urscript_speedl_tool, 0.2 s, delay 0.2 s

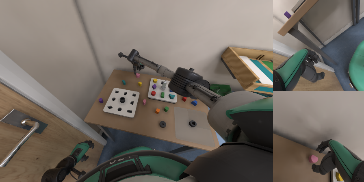R 15 489 605, 0 100 0, 42 0 91, 50, tips 15 14 124, 24 79 125, 7 79 126, -10 40 66, -21 39 59. L -289 708 61, -1 100 -1, -21 -1 -98, 40, tips 15 -19 125, 21 -74 125, 4 -74 125, -12 -75 122, -27 -77 109. Base. Camera 1352, 2 78 63, 100 -2 0

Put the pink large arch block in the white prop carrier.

speedl(in_tool([-0.002, 0.007, 0.056, 0.00, 0.00, -0.04]), a=5) # right
rq_move(149) # right
set_thumb([0.000, 0.005, 0.000]) # right
set_index([0.000, -0.007, -0.003]) # right
set_middle([0.000, -0.011, 0.004]) # right
set_ring([0.000, 0.000, 0.005]) # right
set_little([0.000, 0.000, 0.000]) # right
speedl(in_tool([0.000, 0.000, 0.000, 0.00, 0.00, 0.00]), a=5) # left
rq_move(148) # left
set_thumb([0.000, 0.000, 0.000]) # left
set_index([0.000, 0.000, 0.000]) # left
set_middle([0.000, 0.000, 0.000]) # left
set_ring([0.000, 0.000, 0.000]) # left
set_little([0.000, 0.000, 0.000]) # left
set_base([0.000, 0.000, 0.00])
